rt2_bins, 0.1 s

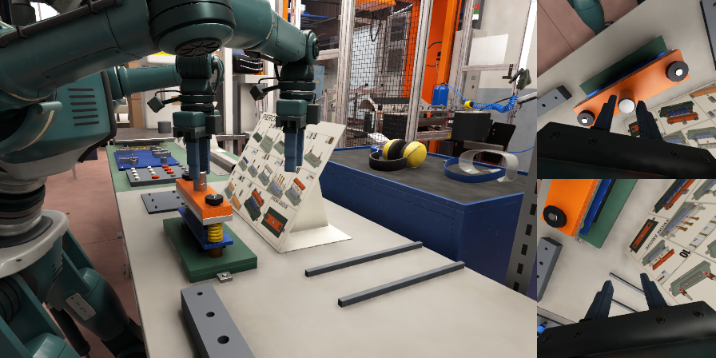R 510 -105 197, 0 0 -100, 48 88 0, 46. L 329 -38 171, 0 -1 -100, 47 88 -1, 34. Base. Camera 335 -742 337, 19 95 -25, 98 -19 1

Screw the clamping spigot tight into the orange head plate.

0 128 128 128 128 128 128 148 128 128 128 128 128 169 177 128 128 128
